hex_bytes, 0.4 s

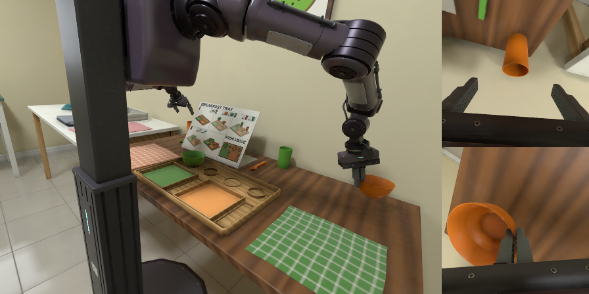R 506 320 664, 29 96 -4, -95 30 12, 4. L -224 234 1407, 29 77 57, -89 0 45, 110. Base. Camera 415, 2 31 95, 100 -7 0

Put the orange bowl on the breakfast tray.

7E3A9B63D7F280D825FFF800800800800800800000800800800
